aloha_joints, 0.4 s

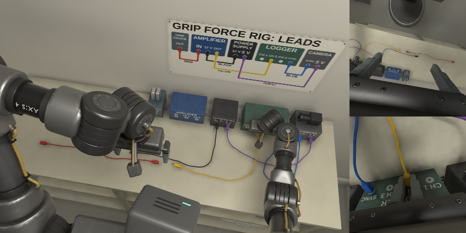R joints 40 11 -3 56 -49 -75 47, 676 -297 49, 26 0 -96, 0 100 0, 13. L joints 145 18 -89 126 -67 52 -150, 305 89 547, 0 0 -100, 0 100 0, 110. Torso joints 845. Base. Camera 57 -42 1235, 47 9 -88, 18 -98 -1
[2.538, 0.323, -1.546, 2.204, -1.164, 0.913, -2.614, 1.00, 0.697, 0.192, -0.057, 0.970, -0.863, -1.307, 0.817, 0.12, 0.845, 0.000, 0.000, 0.000]

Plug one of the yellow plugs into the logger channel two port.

[2.537, 0.322, -1.547, 2.203, -1.164, 0.912, -2.616, 1.00, 0.692, 0.192, -0.054, 0.975, -0.867, -1.310, 0.820, 0.26, 0.845, 0.000, 0.000, 0.000]
